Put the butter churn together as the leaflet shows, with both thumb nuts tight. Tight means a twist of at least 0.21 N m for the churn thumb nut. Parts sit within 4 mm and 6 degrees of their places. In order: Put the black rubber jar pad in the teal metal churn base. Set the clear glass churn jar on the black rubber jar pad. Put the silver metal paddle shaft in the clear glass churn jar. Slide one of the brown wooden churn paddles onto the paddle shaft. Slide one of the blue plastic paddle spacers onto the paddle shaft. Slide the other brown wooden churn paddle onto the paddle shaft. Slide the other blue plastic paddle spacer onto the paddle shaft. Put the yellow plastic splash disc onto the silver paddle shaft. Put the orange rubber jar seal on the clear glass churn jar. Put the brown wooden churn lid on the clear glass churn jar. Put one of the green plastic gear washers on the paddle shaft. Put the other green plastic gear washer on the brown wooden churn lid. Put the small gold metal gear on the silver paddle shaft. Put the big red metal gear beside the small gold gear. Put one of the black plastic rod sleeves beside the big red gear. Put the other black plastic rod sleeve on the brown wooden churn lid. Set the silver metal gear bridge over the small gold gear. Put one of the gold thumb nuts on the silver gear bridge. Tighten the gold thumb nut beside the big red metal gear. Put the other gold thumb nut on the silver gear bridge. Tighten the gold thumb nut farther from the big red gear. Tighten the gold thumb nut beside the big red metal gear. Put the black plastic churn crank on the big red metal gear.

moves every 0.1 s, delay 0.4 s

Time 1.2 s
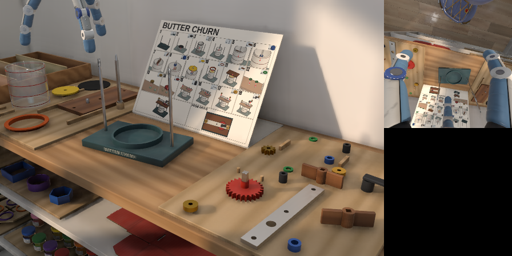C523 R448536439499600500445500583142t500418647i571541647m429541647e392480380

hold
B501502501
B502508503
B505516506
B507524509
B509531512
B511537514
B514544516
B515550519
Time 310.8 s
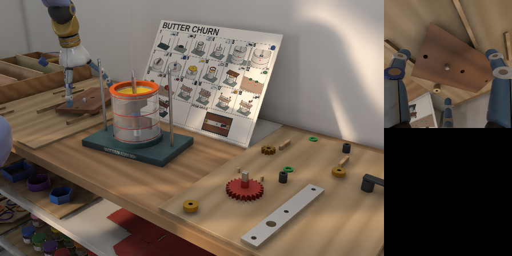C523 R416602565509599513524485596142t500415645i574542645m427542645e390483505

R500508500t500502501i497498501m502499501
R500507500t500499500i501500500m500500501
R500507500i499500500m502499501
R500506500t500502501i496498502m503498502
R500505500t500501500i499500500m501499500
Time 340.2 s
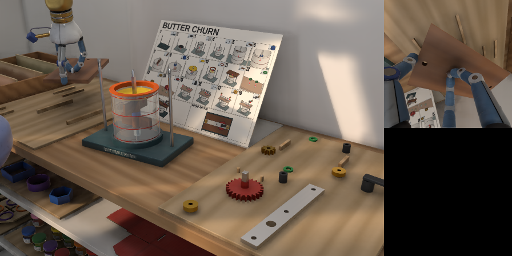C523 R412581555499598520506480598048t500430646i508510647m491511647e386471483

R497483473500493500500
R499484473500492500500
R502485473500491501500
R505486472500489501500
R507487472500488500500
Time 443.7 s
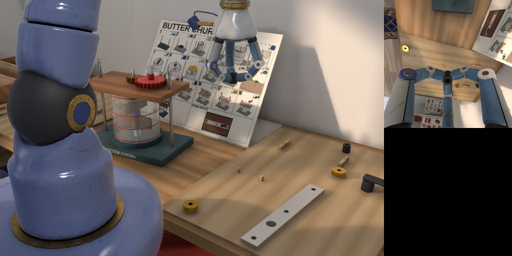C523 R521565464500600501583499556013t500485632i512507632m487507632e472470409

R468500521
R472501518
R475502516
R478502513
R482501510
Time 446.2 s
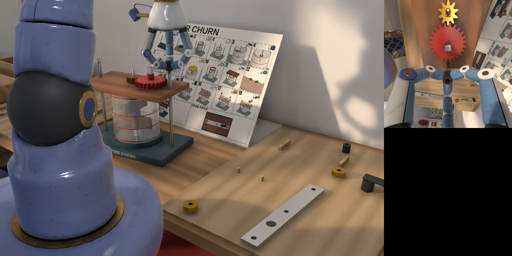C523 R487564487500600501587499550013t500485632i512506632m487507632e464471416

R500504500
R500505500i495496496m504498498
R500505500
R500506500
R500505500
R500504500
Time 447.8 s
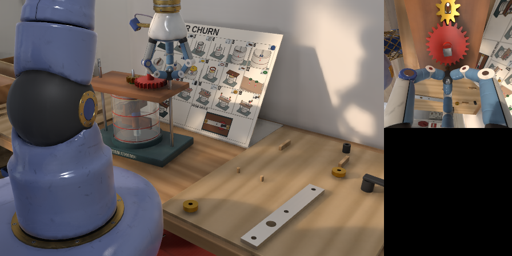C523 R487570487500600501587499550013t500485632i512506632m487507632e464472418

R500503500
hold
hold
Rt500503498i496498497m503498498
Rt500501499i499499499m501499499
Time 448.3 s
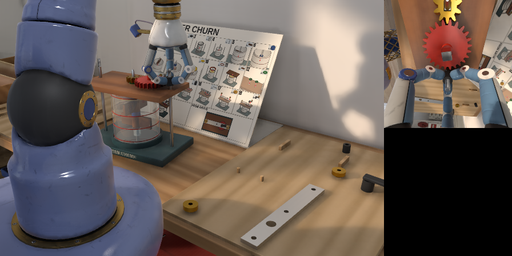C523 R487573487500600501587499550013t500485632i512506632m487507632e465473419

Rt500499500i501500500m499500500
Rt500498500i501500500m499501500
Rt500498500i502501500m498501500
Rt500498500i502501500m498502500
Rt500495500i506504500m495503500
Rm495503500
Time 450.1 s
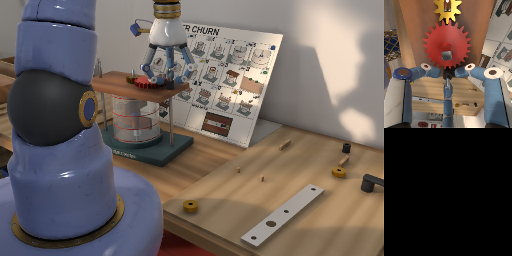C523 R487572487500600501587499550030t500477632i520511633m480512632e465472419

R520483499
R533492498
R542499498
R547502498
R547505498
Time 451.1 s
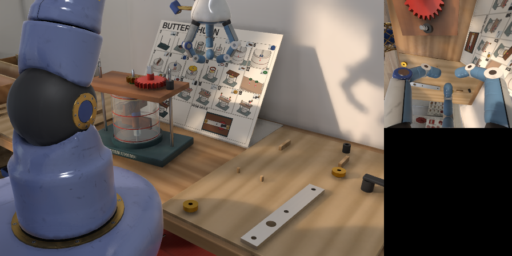C523 R513561485500600501587500550030t500477632i520511633m480512632e472474419

R543520497501499498500
R543520497501498498500t500499500i501501500
R542520497502498497500
R542521498502499497500
R542520498502499498500
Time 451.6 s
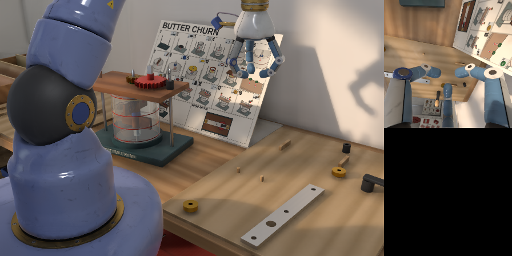C523 R534569484502600502585497552030t500477632i520511633m480512632e484481424

R542520498502498498500m499501500
R542520498502498497500
R542520498t500499501
R542521498501499498500
R542521498502498497500i501500500
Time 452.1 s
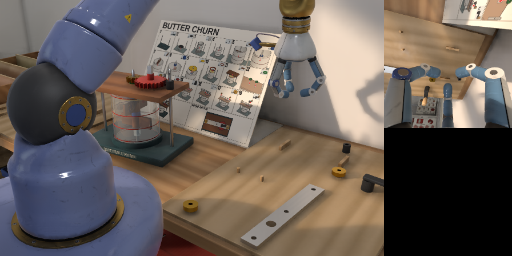C523 R558580482505600505584494554032t500476632i521512633m479512632e498492428

R537520498
R531521499501499498500
R522523501501499498500
R514524502
R508522502
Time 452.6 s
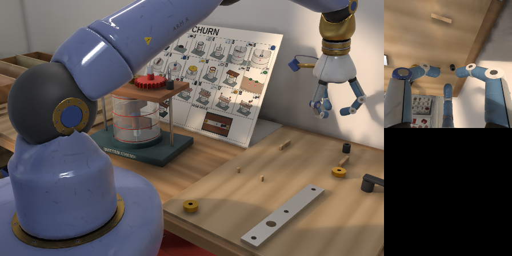C523 R583592480508599507581489557033t500475633i521512633m479512632e513511430

R505519502
R503514502
R502510502
R501506501
hold
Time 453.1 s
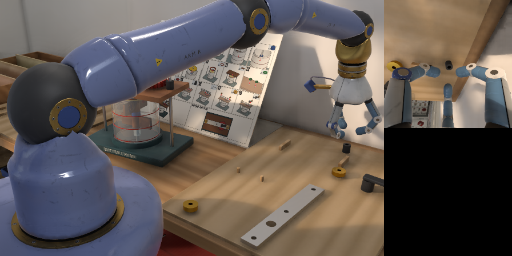C523 R592604480509599508581488558034t500475633i522512633m479512632e520529431

hold
hold
hold
R501502501
R501506502t500501500i499500500
R501509502m501499500
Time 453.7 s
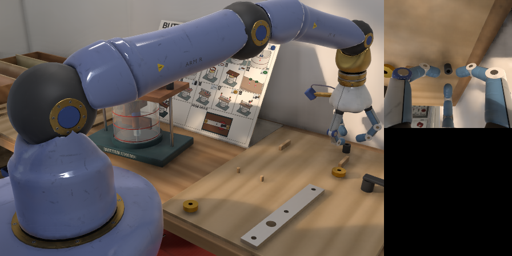C523 R593609480510599508581487558034t500475633i522512633m479512632e521533431

R501510502t500503500i497499500m502499500
R501510501t500502499i498499499m502499499
R501510500t500504498i495497497m505497498
R500508500t500499500i500499500m500500501
R500506500t500501499i498498499m502499499
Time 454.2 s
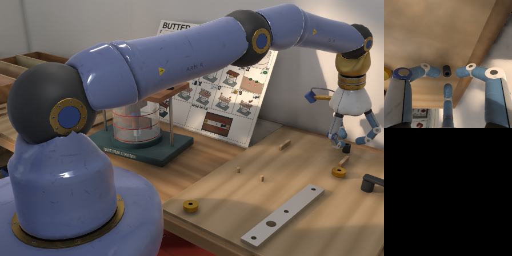C523 R593611481510599508581487558032t500476633i521512633m479512632e521537431

Rt500500501i500500502m500500501
Rt500501500i499500500m502499500
Rt500503499i496498498m505497498
Rt500500501i500500501m500500501
Rt500502501i499499501m501499501
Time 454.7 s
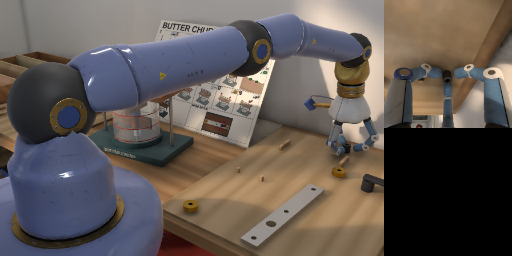C523 R593616481510599508581487558026t500478632i518510631m482511632e522541432

Rt500504501i497499502m503499502
Ri496498500
Rt500505500i496498500m504497500
Rt500505500i495497500m505497500
Rt500500499i499499499m501499499
Rt500501498i497498497m504498497
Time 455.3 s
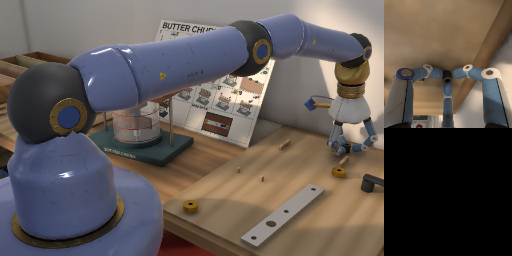C523 R593616481510599508581487558021t500481633i516509633m484509633e522541432

Rt500503497i494496495m506496495
Rt500504497m506496495
hold
Rm505497497
hold
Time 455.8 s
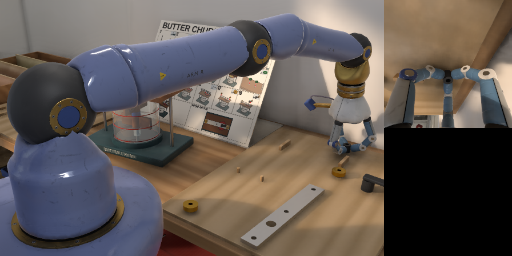C523 R593616481510599508581487558014t500484633i513508633m487507633e522541432

hold
hold
hold
hold
R500496500
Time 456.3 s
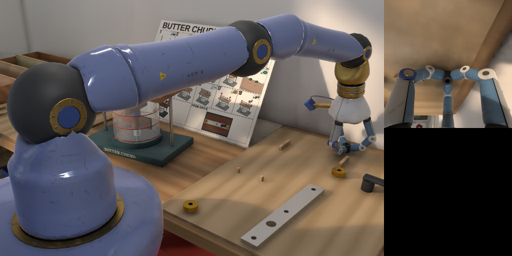C523 R593616481510599508581487558012t500484632i512507632m488507632e522541432

R500492499
R498489499
R497487498
R497483497
R496479497
R492475497
R487474497
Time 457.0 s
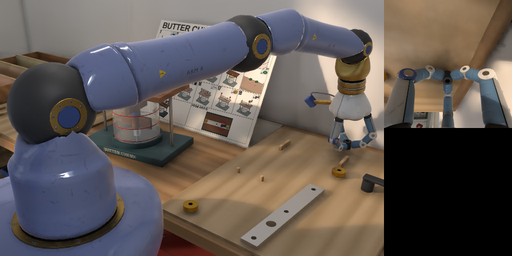C523 R593613481510599508581487558013t500484632i512507632m488507632e522538431

R479474498499500501500
R471475499
R465475501499500501500
R460475502499500502500
R458476502
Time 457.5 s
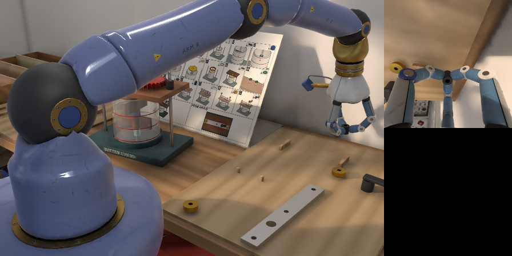C523 R590601480510599508581487558012t500484632i512507632m488507632e518522430

R458476502498500502500
R458475503
R458475503498500502500e471475497
R458476502
R458476502499500502500t500504497i496496497
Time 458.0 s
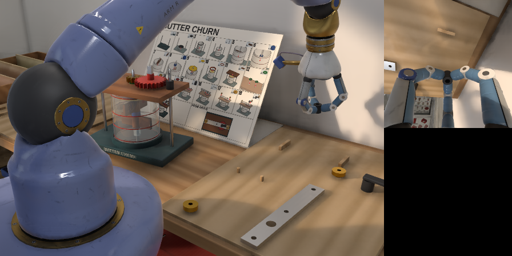C523 R570588480509599507581488558012t500484632i512507632m488507632e505500429

R458475503499500503500
R458476504498500502500
R458478506498500502500
R457480506
R458482507499500502500
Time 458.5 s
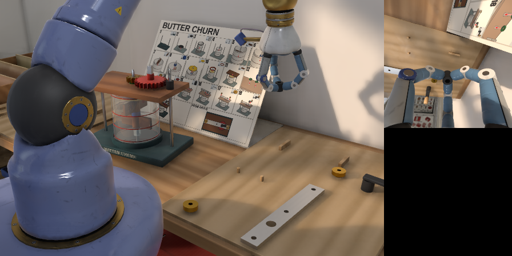C523 R548575482507600505581491558012t500484632i512507632m488507632e489485426

R458483508498500502500
R458486510
R458488510
R457490511
R456492513
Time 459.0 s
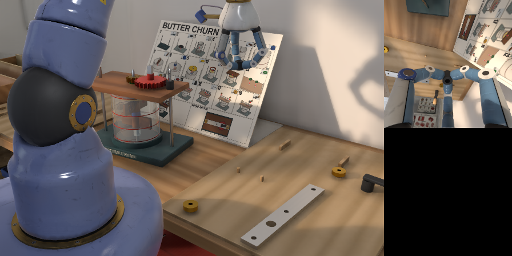C523 R524563485504600504581494558012t500484632i512506632m488507632e477477421

R456495515
R456497516
R455498517
R455499517
R456500517
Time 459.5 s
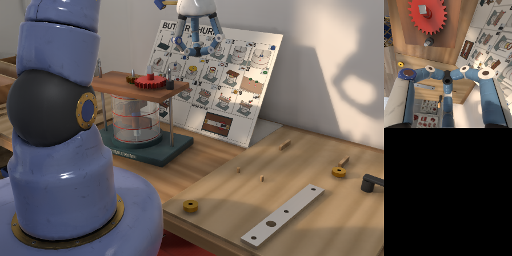C523 R503558491504600502581496558012t500484632i512506632m488507632e468473420

R456500517
R456500516
R457500516
R460501515m504497498
R464502513
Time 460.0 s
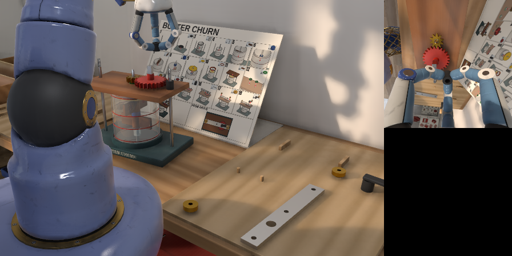C523 R477556501504600502581496558012t500484632i512506632m489507632e461475424

R469502509
R473502507
R478502505
R482503504
R486502502
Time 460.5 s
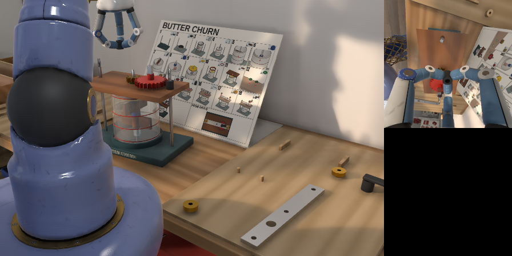C523 R456557510504600502581496558012t500484632i512506632m488507632e454478430

R490501501
R495501501
hold
hold
hold
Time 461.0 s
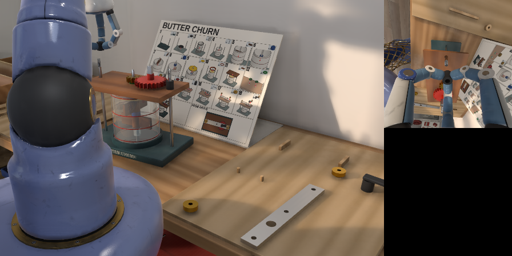C523 R443558513503600502581496558012t500484632i512506632m488507632e450481434

R500503499
R500506500
R500507500m504496497
R500508500
R500508500
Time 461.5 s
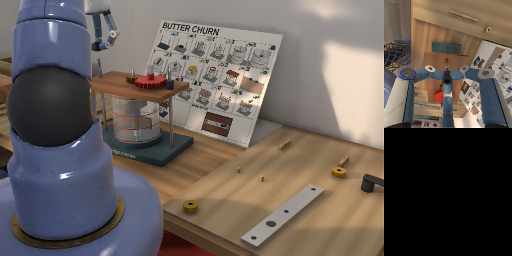C523 R442559513503600502581496558012t500484632i512506632m488507632e449481434

R500507500
R500506500
R500505500
R500503500
hold
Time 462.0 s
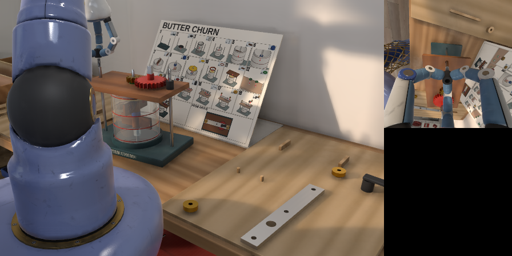C523 R442563513503600502581496558012t500484632i512506632m488506632e449482435

hold
R500503500
R500506500
R500508499
R500507499
R500506500
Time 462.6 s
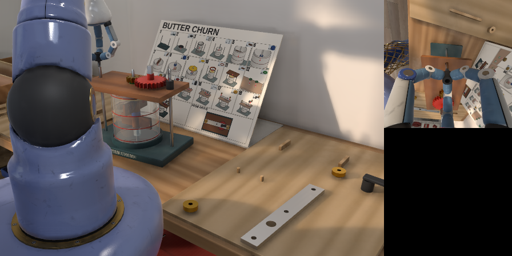C523 R442565514503600502581496558012t500484632i512506632m488506632e449482435

R500506500
hold
hold
hold
hold
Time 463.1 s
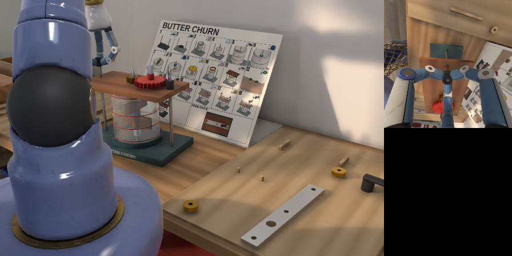C523 R442568513503600502581496558012t500484632i512506632m488506632e449483436

R500503500
R500506500
R500507499
R500507499
R500507500
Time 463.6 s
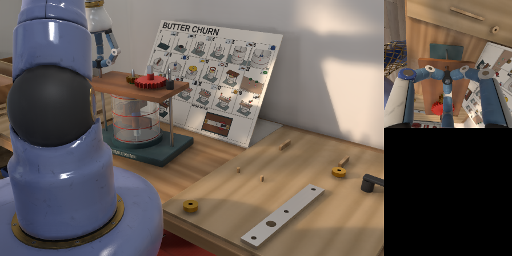C523 R442570513503600502581496558012t500484632i512506632m488506632e449483436

R500507500
R500507499
R500506499
hold
hold
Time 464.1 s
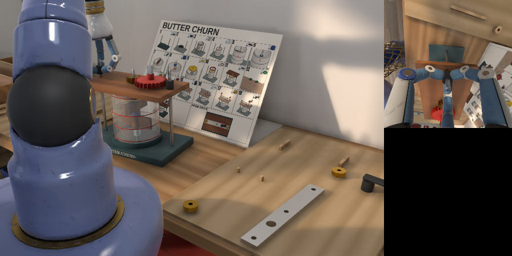C523 R442574513503600502581496558012t500484632i512506632m488506632e449484437

hold
Rt500502499i498498499m502498499
Rt500499500i499500500m501500500
Ri501500500m499500500
Rt500498500i502501500m498501500
R500500500t500498500
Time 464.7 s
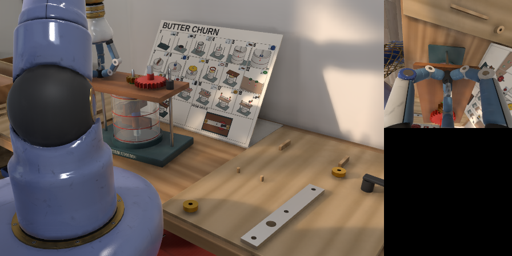C523 R442576513503600502581496558012t500484632i512506632m488506632e449484438

Rt500497500i503501500m497501500
Rt500495500i506503500m494504500
Ri505504500m494504500
hold
hold
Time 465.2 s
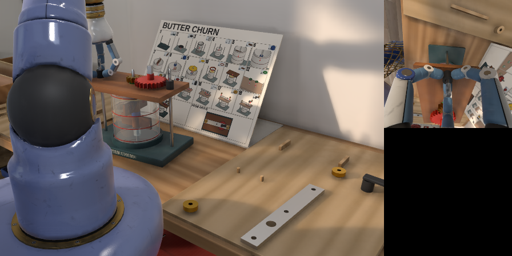C523 R442576513503600502581496558017t500482632i514508632m486507633e449484438

Rt500500501
hold
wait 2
R500495500
R500489500
R500483500
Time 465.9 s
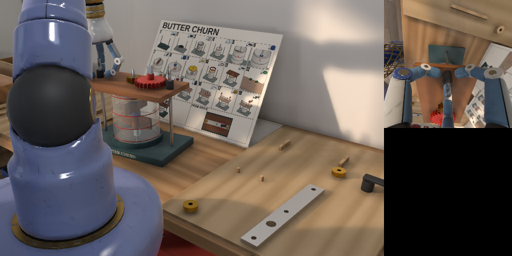C523 R442576513503600502581496558029t500477632i519511632m480511633e449484438

R500479500
R501475499
R502473498
R509478492500503500500
R517484484500507500500
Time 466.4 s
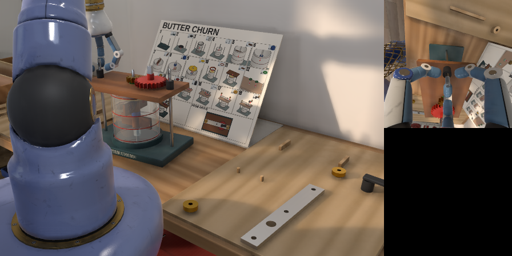C523 R442571513503600502581496558029t500477633i519511632m480511633e449483436

R527491476500510501500
R533497470499512501500
R535499468499514501500
R535499467499514500500
R536499466499513500500
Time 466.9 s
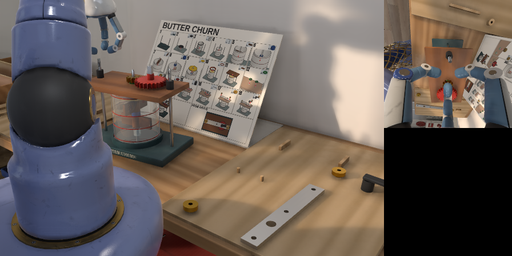C523 R447559508503600503585496552029t500477633i520511632m480511633e451478430

R536499467499513501500
R537499467499514501500
R536499467499514500500
R536500467499514500500
R536500467499514500500
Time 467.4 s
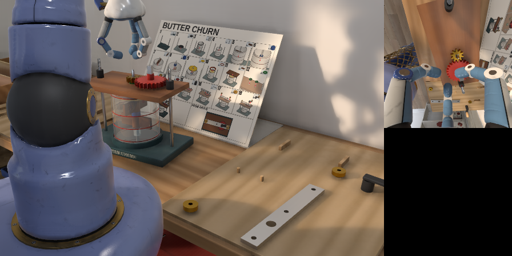C523 R465559490502600502596498529029t500477633i519511632m480511633e456470415

R535502468500513500500
R534505468500513500500t500499500i501501501m499501500
R534508469499513500500
R533511470499513500500t500497500i503501501m498501500
R532515470499512500500m498501500
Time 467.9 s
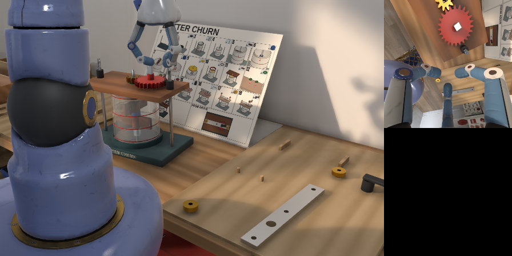C523 R485559472501600501600499503029t500477633i519511632m480511633e458466402

R532518470499512500500i502501500
R532520471500512500500t500497500i503502500m497502500
R532522472500511499500t500498500i502501500m498501500
R531523472499511499500t500496500i504502500m496502500
R530523472499512499500t500498500i501501500m499501500
